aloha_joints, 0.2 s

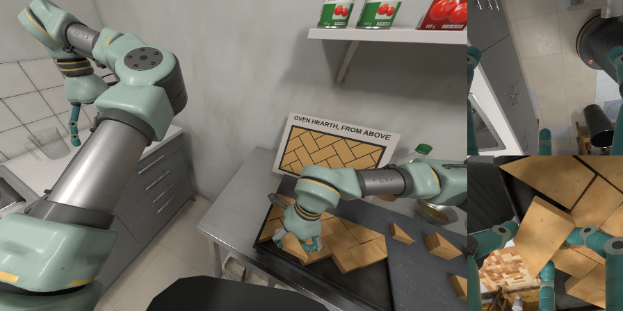R joints 91 35 -100 131 -126 99 -49, 362 -126 127, 0 0 -100, 43 -90 0, 54, tips 0 -41 147, 26 19 145, -26 19 145. L joints 112 -10 84 80 -64 -129 63, 485 434 379, 0 0 -100, 0 -100 0, 142, tips 0 82 147, 71 -41 147, -71 -41 147. Torso joints 479. Base. Camera 112 12 626, 77 11 -63, 14 -99 0
[1.959, -0.169, 1.463, 1.396, -1.111, -2.257, 1.095, 1.00, 0.000, 0.082, 0.147, 0.071, -0.041, 0.147, -0.071, -0.041, 0.147, 1.590, 0.614, -1.745, 2.290, -2.207, 1.730, -0.862, 0.38, 0.000, -0.041, 0.147, 0.026, 0.019, 0.145, -0.026, 0.019, 0.145, 0.479, 0.000, 0.000, 0.000]

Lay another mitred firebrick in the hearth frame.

[1.959, -0.169, 1.463, 1.396, -1.111, -2.257, 1.095, 1.00, 0.000, 0.082, 0.147, 0.071, -0.041, 0.147, -0.071, -0.041, 0.147, 1.568, 0.612, -1.756, 2.288, -2.225, 1.720, -0.847, 0.28, 0.000, -0.028, 0.144, 0.021, 0.011, 0.143, -0.021, 0.012, 0.143, 0.479, 0.000, 0.000, 0.000]
